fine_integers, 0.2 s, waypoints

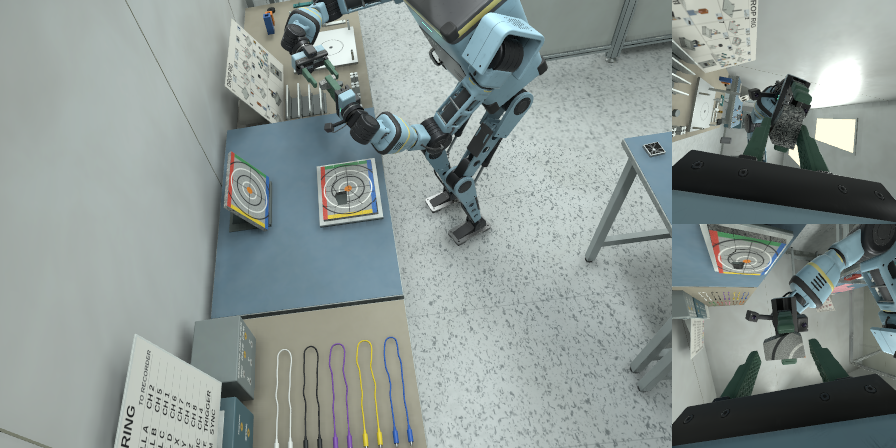R 533 4 1113, -10 98 -19, -98 -12 -12, 68. L 526 21 1101, 10 -98 19, -2 19 98, 36. Base. Camera 898 1289 2158, -13 -58 -80, -90 40 -15
53329,406,111258,-14907,11852,10955,6754,52601,2089,110057,13788,689,793,3585,0,0,0

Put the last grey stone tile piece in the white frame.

53328,404,111271,-14907,11850,10954,2754,52582,2059,110088,13782,688,794,2635,2,0,1
